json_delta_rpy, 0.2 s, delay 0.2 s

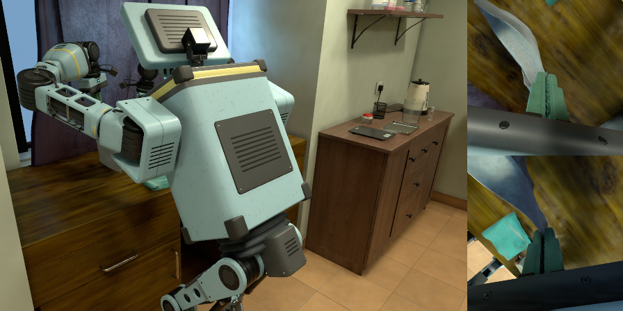R 539 -46 986, 10 17 -98, 90 -44 1, 2. L 546 120 1061, -1 -13 -99, -52 85 -11, 2. Base. Camera -728 745 1399, 64 -69 -36, -72 -69 4

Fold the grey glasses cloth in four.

{"right": {"position": {"x": -2.7, "y": -8.8, "z": 10.3}, "rotation": {"roll": -1.7, "pitch": 0.6, "yaw": 5.5}, "grip": 0.00}, "left": {"position": {"x": -5.2, "y": -3.3, "z": -6.7}, "rotation": {"roll": -0.8, "pitch": -0.1, "yaw": -1.3}, "grip": 0.03}}
